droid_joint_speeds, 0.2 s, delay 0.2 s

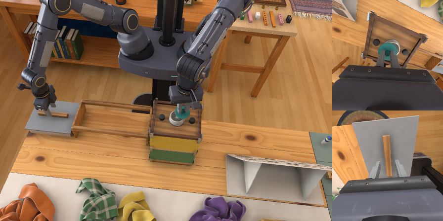R joints 29 41 -14 89 -11 39 59, 410 -493 99, 0 0 -100, -100 0 0, 42. L joints -20 34 -1 84 -20 71 43, 487 98 322, 0 0 -100, 26 -97 0, 15. Torso joints 568. Camera 1058 41 1122, -57 -1 -82, -9 99 6

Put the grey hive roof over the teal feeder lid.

[0.00, 0.00, 0.00, 0.00, 0.00, 0.00, 0.00, 0.62, -0.01, 0.01, 0.00, 0.01, 0.00, -0.01, 0.01, 0.93, 0.000]
